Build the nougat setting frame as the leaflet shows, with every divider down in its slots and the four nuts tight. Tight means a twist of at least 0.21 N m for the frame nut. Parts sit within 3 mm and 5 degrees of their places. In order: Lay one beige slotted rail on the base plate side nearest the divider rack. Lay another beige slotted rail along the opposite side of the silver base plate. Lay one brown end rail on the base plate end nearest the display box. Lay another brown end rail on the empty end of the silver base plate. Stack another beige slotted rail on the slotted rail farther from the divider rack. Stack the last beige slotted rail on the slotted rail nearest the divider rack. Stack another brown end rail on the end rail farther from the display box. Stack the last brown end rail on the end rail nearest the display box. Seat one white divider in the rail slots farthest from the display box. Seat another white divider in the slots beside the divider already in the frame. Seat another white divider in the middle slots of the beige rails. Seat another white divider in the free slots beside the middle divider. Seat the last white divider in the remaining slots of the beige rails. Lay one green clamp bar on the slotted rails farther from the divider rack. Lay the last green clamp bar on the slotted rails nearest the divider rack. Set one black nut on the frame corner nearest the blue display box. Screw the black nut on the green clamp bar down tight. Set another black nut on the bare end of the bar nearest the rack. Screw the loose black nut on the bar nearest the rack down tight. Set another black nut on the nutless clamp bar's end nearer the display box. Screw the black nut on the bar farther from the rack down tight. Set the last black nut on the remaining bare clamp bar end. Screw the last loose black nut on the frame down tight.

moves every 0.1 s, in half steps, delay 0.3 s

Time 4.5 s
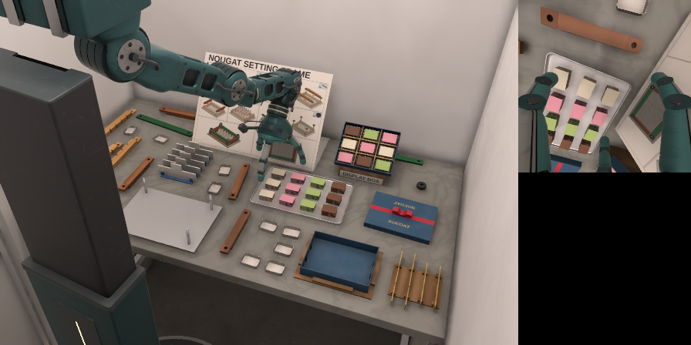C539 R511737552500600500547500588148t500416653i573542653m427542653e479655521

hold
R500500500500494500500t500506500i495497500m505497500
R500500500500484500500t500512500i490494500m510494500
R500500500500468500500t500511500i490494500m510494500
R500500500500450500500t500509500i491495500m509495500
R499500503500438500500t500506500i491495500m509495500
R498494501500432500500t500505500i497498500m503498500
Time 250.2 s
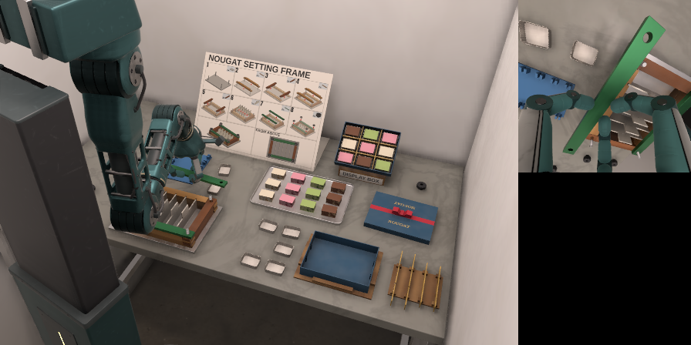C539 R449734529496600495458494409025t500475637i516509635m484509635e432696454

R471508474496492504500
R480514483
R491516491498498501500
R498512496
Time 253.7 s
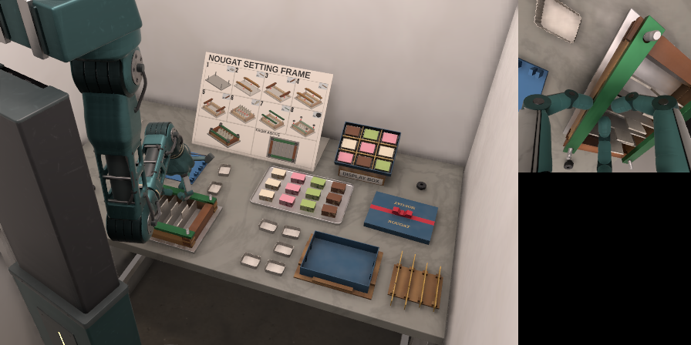C539 R442745523494599491465489407030t500472636i518510635m482510635e432695446

R500486500i503501501
R500474500m499501501
R500462500
R499460498499498498500
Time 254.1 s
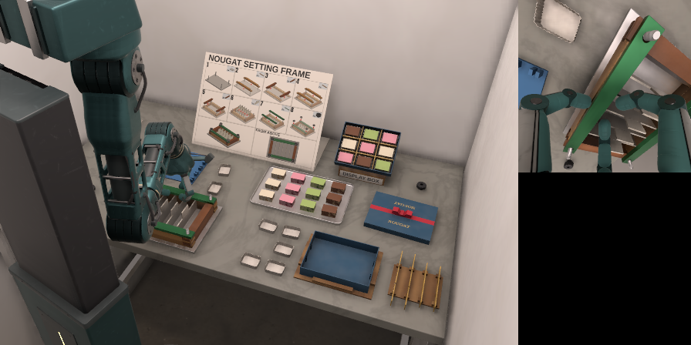C539 R442744522494599491465489407039t500471636i524514636m476514636e432695447

R499470498
R500482500500500500500
hold
hold
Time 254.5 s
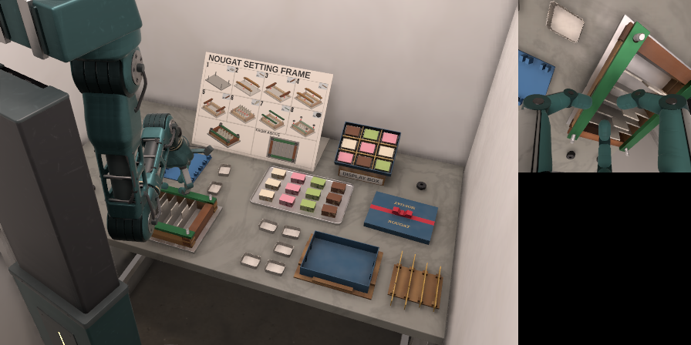C539 R441736522494599491465490407040t500471636i524514636m476514637e432695448

hold
Rt500498502i502501502m498501502
Rt500487511i512507511m488507511
Rt500470516i530517517m470517517
Rt500453513i539523514m461523513
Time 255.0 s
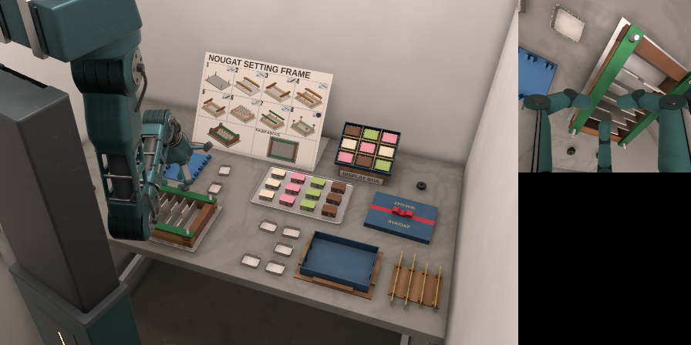C539 R441735522494599491465490407040t500471637i524514636m475514637e432695448

Ri535520505m465520505
Rt500475499i521512499m479512499
hold
hold
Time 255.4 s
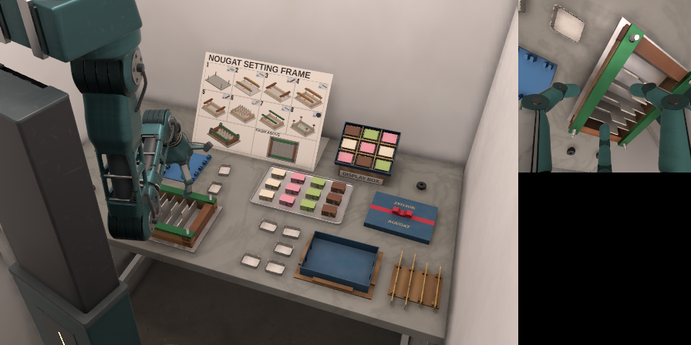C539 R441735522494599491465490407119t500432654i558534655m442534654e432695448

hold
R500490500t500511500i496498500m504498500
R498482501t500515500i491495499m509495499
R492484506i490495500m509495500
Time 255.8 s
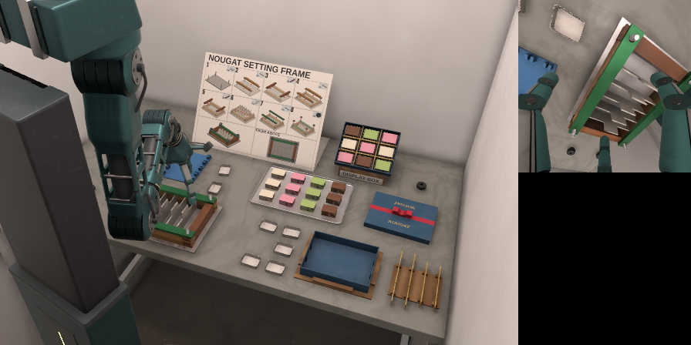C539 R441735522494599491465490407148t500416652i572542653m428542653e432695448

R482488513t500506499i491495499m509495499
R460494527500496500500t500504500i490494500m509495500
R439498539503494501500t500504500i490494500m510495500
R423500547503488501500t500505500i489494500m510494500
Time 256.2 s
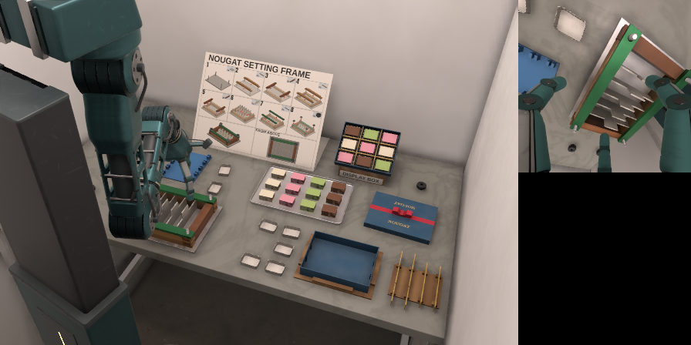C539 R440732523494599491465490407127t500430652i563536653m437537653e432696451

R416500551504484503500t500506500i490494500m510494500
R412500553505482502500t500507500i490494500m510494500
R410498552506482504500t500508500i490494500m510494500
R410498552506482504500t500508500i490494500m510494500
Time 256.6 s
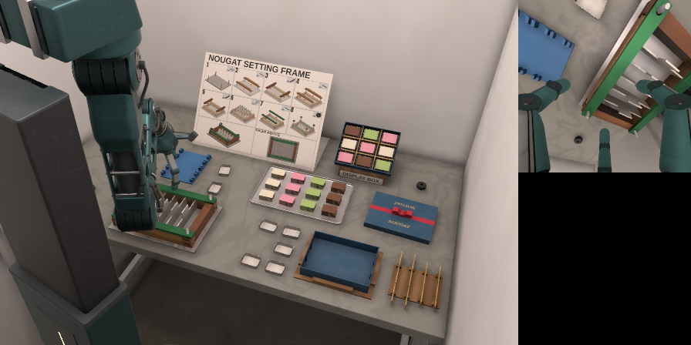C539 R427732532495600492471491405105t500436652i550529652m449530653e432696460

R410500552506482504500t500509500i490494500m510494500
R410502552505482502500t500508500i490494500m511494500
R411500549505482502500t500511500i490494500m511494500
R411496551507482501500t500512500i490494500m511494500
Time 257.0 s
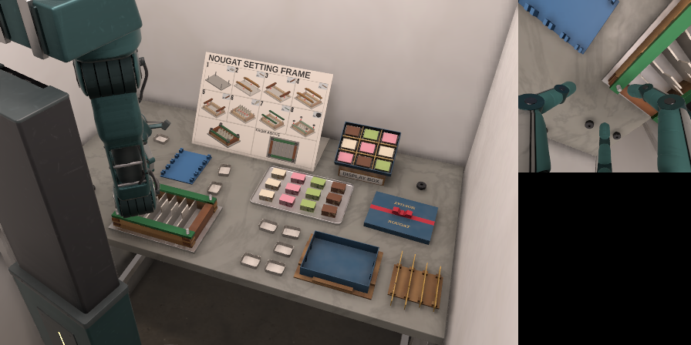C539 R407732543494600495485494401080t500446652i539522652m461523653e427695471

R411494554508482503500t500512500i496497500m505497500
R412496553506482504500t500512500i496498500m504497500
R415500549505482502500i499500500m501499500
R426502544504484500500t500507498i488493496m513493496
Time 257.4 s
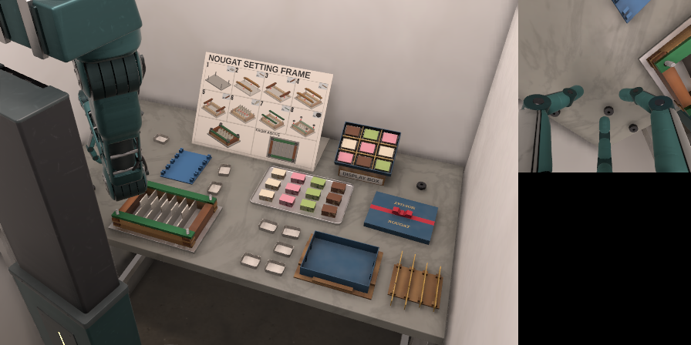C539 R388731554495600499498498400052t500459652i527515653m473516653e419691483

R436502538505486502500t500501500i499499500m501499500
R445506532505490502500t500504499i496498498m505497498
R450512529503494501500t500513496i487492494m513493494
R455518527503496501500t500502501i503502501m496502501
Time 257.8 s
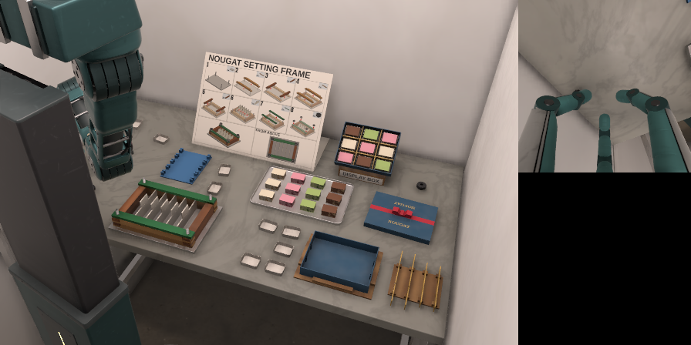C539 R370731565494600501511501401034t500470651i520512651m480512651e410685493

R460524522
R473524513
R488520508
R496512502
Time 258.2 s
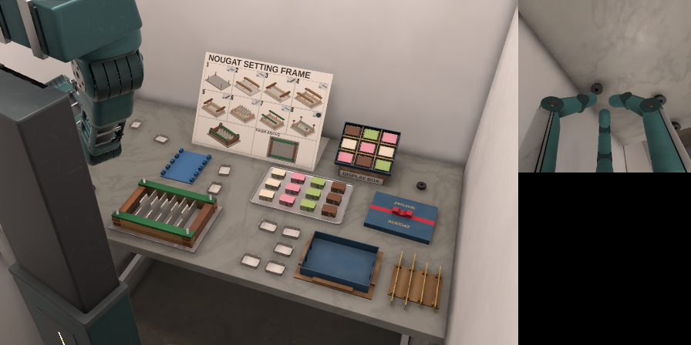C539 R359735571494600502516503401025t500476651i517510650m483510650e403679499

hold
hold
hold
R501512502
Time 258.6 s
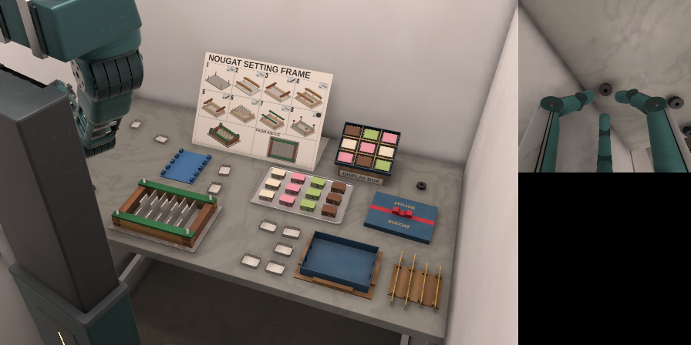C539 R356738572494600503516504401038t500473653i524514652m476514652e402678500

R501526502
R500538500
R498542501
R497536499
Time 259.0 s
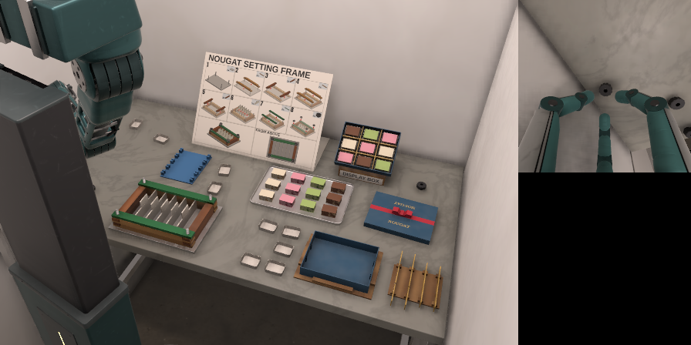C539 R357740572494600503516504401038t500473653i524514652m476514652e402677500

R498526501
R500520500
R500516500
R500510500
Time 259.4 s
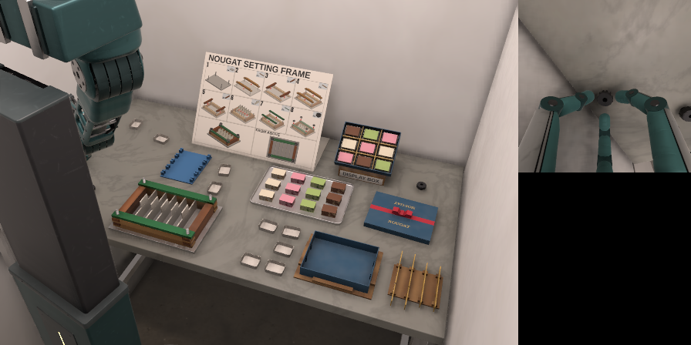C539 R356748573494600503516504401038t500473653i524514652m476514652e400676502

hold
hold
Rt500503500i498499500m502499500
Rt500509500i493496500m507496500
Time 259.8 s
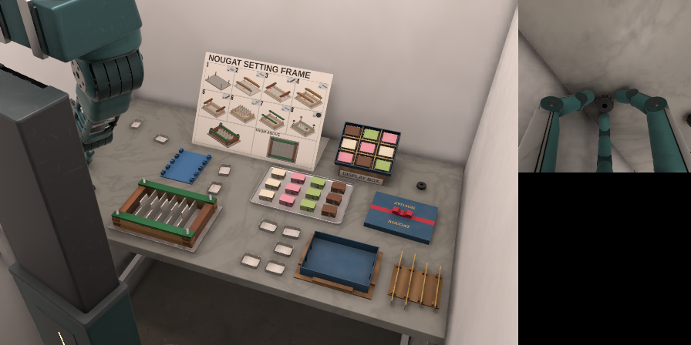C539 R356751573494600503516504401038t500473653i524514652m476514652e400675502

Rt500512500i490494500m510494500
Rt500502499i498499499m502499499
Rt500504497i495497497m506497497
Rt500505497i493496496m507496496
R500498500
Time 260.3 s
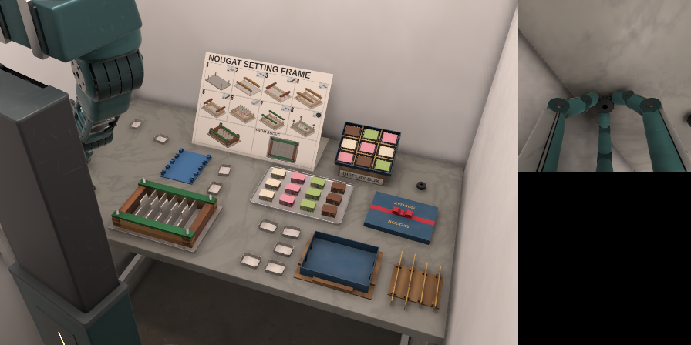C539 R356751573494600503516504401025t500481653i518511653m482511653e400675502

R500488500
R503474501
R512458501t500505498
R522450500
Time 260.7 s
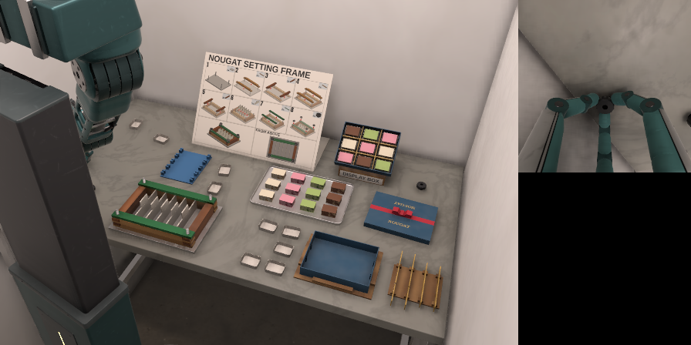C539 R356750573494600503516504401023t500481652i518510651m483510652e400675502

R538454499497502499500i493496497m507496497
R550464497497506499500
R561472496499508498500
R572480497498512496500
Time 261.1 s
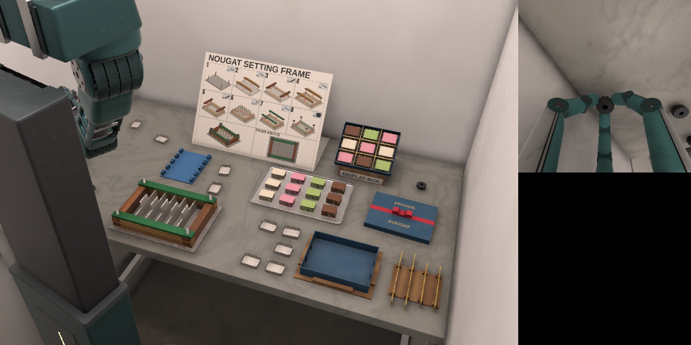C539 R361741573494600503515504401023t500481652i518510651m483510652e404679499

R587490499496514496500
R596498499496516496500
R599500497497516495500
R600498495497516495500
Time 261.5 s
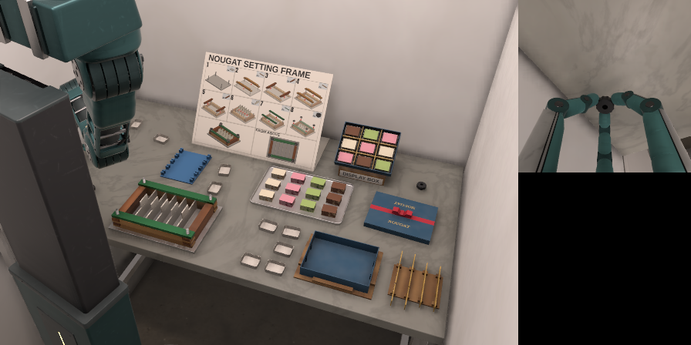C539 R376736572496600502507502400023t500481652i518510651m483510652e412684496

R595498493498514496500
R584500494500512496500
R561500496
R538500499499502498500
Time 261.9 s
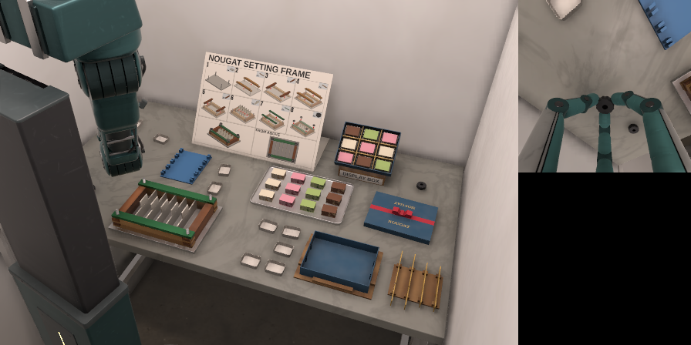C539 R398736571498600500495500400023t500481652i518510651m483510652e420688492

R518500500
hold
hold
hold
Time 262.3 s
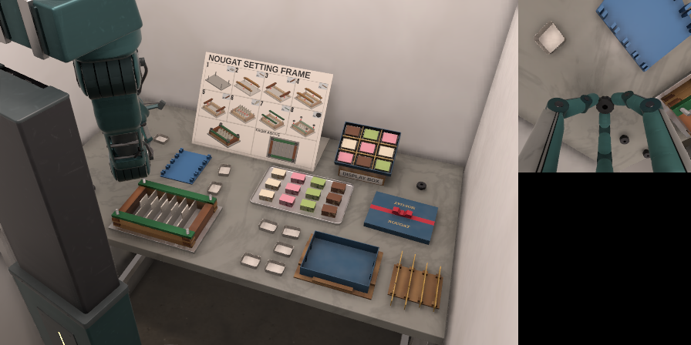C539 R407736571499600500492500400023t500481652i518510651m483510652e424689490

R500496500
R500482500e498482501
R500464500e500464500
R500454500e498454501
R500454500e500456500
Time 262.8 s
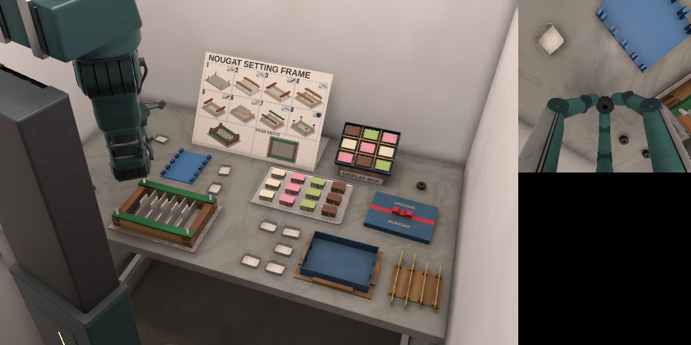C539 R407734571500600500492500400023t500481652i518510651m483510652e423688490

R500462500e500458500
R500478500t500506498i494495497e500470500
Ri494495497
Ri494495497
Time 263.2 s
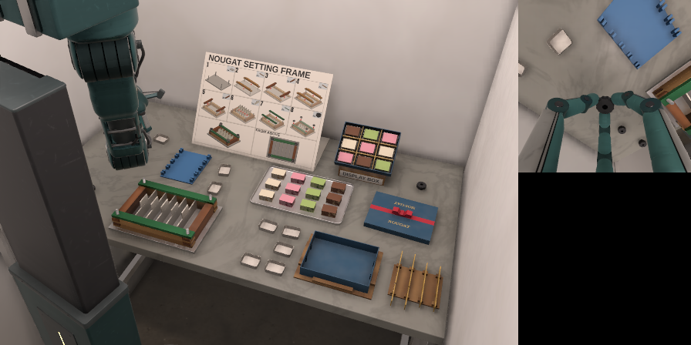C539 R407725571500600500492500400023t500481652i518510651m483510652e423678490

Ri494495497
Ri494495497
Ri494495497
Ri494495497 B499500498
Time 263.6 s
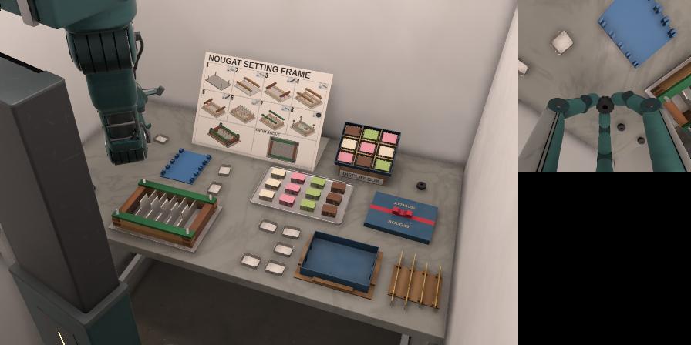C539 R407724571500600500492500400023t500481652i518510651m483510652e423676490

Ri494495497 B496500490
Ri494495497 B491500478
R501498497i494495497 B486500466
Ri494495497 B482501456
R502498496i494495497 B479501446
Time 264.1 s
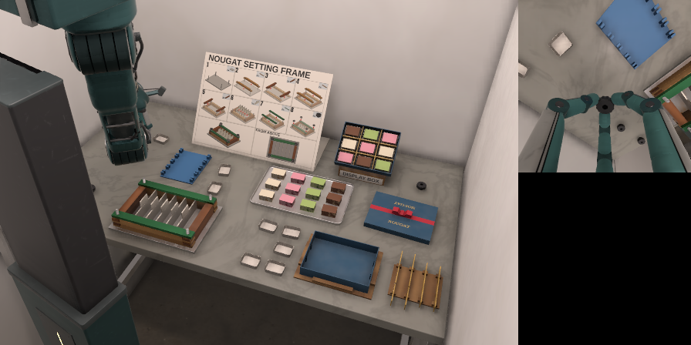C539 R410724570500600500489500401023t500481652i518510651m483510652e424676489

Ri494494497 B475501439
Ri494494497 B472502432
Ri494494497 B470502426
Ri494494497 B468502423
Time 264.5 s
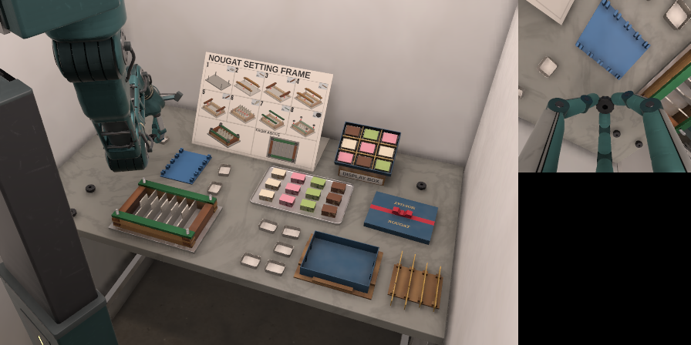C539 R424724563500600500475500403023t500481652i518510651m483510652e426676481

R499498499i494494497 B467502421
Ri494494497 B467503419
R500500500500502500500i494494497 B468503420
Ri494494497 B469503425
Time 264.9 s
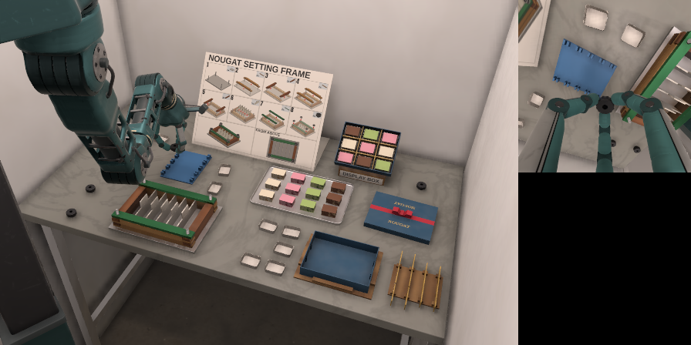C539 R443724549500600500453500412023t500481652i518510651m483510652e426676469

Ri494494497 B471502431
R499500502i494494497m506495497 B473502436
Ri494494497 B476502443
Ri494494497 B480502451
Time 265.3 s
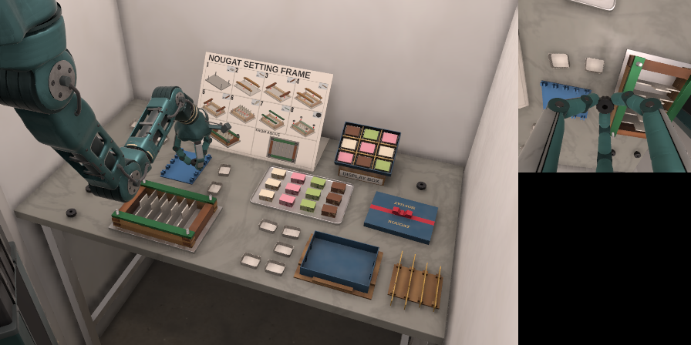C539 R458724531500600500434500425023t500481652i518510651m483510652e423676457

R499500502i494494497 B484501462
Ri494494497 B488501473
Ri494494497 B493501483
R501502502498498499500i494494497m506496497
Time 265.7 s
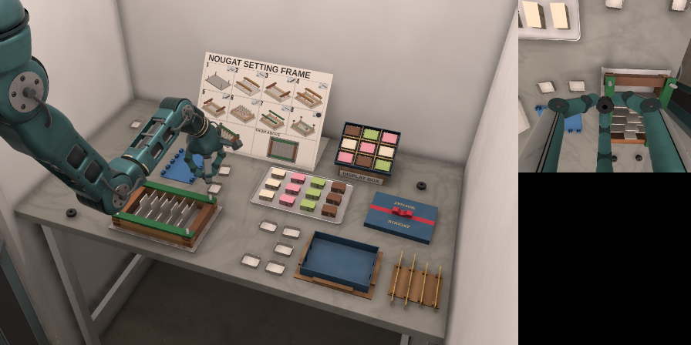C539 R465724517500600501423500436023t500481652i518510651m483510652e420676449

Ri494494497m506496497
R502500501500500500500i494494497m506496497
Ri494494497m506496497
Rt500506497i494494497m506496497
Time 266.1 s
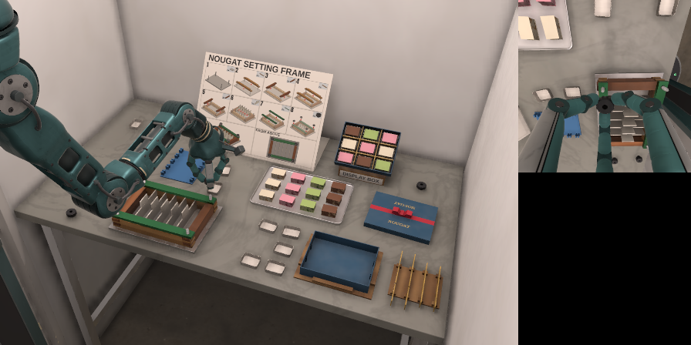C539 R467724515500600500422500438023t500481652i518510651m483510652e419676448

Ri494494497m506496497
Ri494494497m506496497
Ri494494498m506496498
Ri494494498m506496498
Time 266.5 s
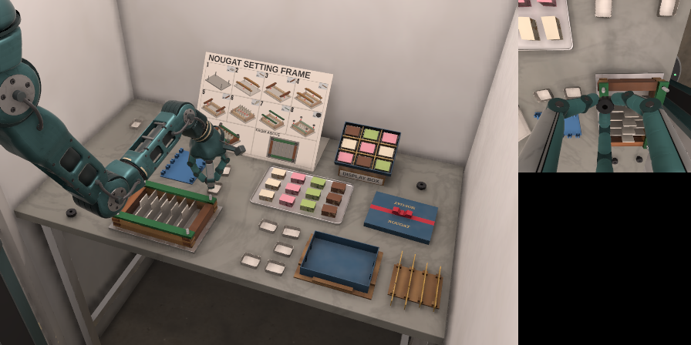C539 R467724515500600500422500438023t500481652i518510651m483510652e419676448

R500500500i494494497m506496498
R500502500i494494497m506495497 B500500500
R498510501504500501500i494494497m506495497
R495518503508498502500i494494497m506495497
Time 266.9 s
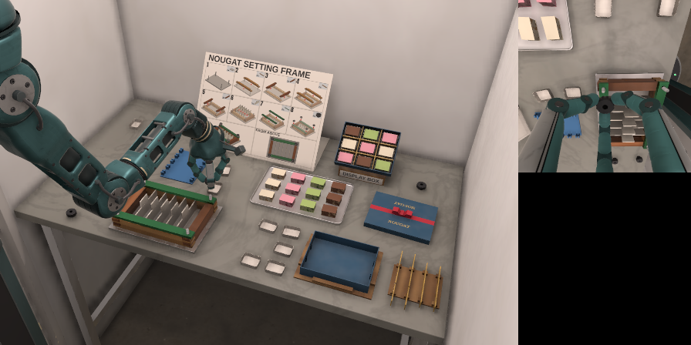C539 R467724515500600500422500438023t500481652i518510652m482510652e419676448

R495522503510498503500i494494497m506495497
R496520505510498501500i494494497m506495497
R497514503i494494497m506495497
Ri494494497m506495497
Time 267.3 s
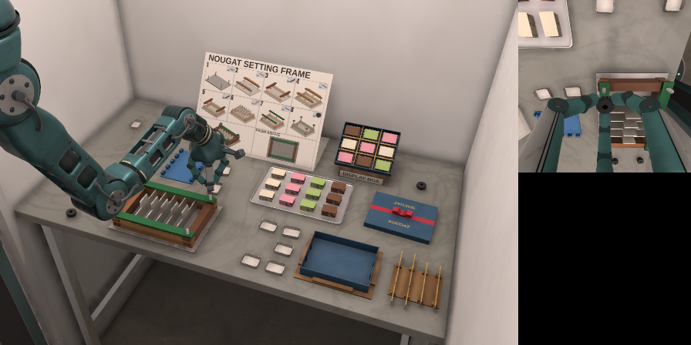C539 R466727516499600504422502437023t500481652i518510652m483510652e418677446

Ri494494496m506495497
Ri494494496m506495497
R502502501i494494497m506495497
R502512501499500502500i494494497m506495497
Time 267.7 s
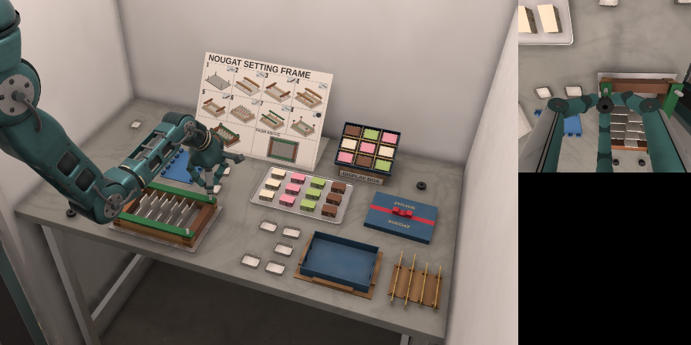C539 R466729516499600507422503437023t500481652i518510652m482510652e418678445

R502522501i494494497m506495497
R502526501i494494497m506495497
R500524500i494494497m506495497
R500516500i494494497m506495497
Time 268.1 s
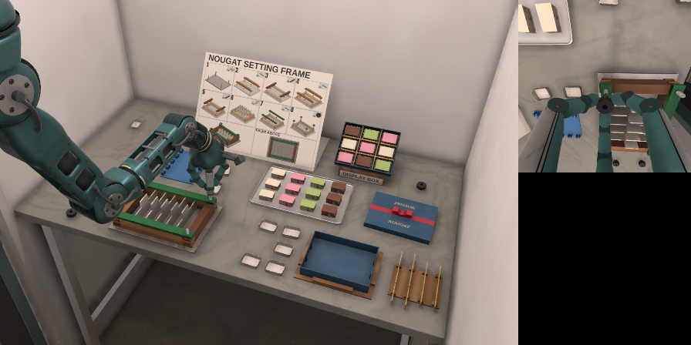C539 R466731516498600507422503437023t500481652i518510652m483510652e418678446

R500512500i494494497m506495497
R500510500i494494497m506495497
R501508498i494494497m506495497
R500504500i494494497m506495497
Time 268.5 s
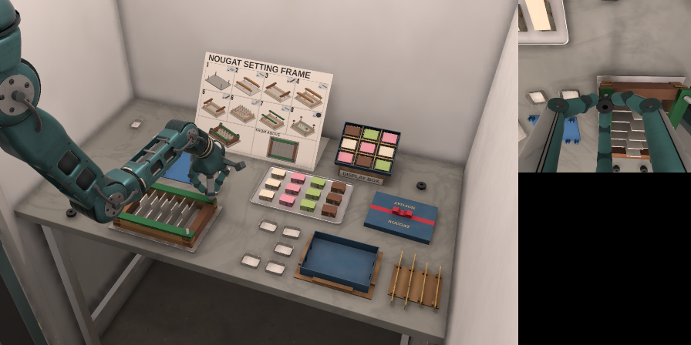C539 R466735516498600507422503437023t500481652i518510652m483510652e418678446

R500502500i494494497m506495497
Ri494494497m506495497
Ri494494497m506495497
Ri494494497m506495497
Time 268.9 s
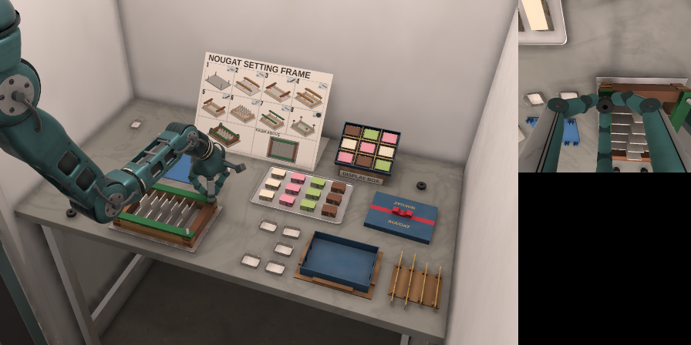C539 R466737516498600507422503437023t500481652i518510652m483510652e418678446

R500504500t500505498i494494497m506495497
R500508500i494494496m506495497
R500508500i494493496m506495497
R500506500i494493497m506495497
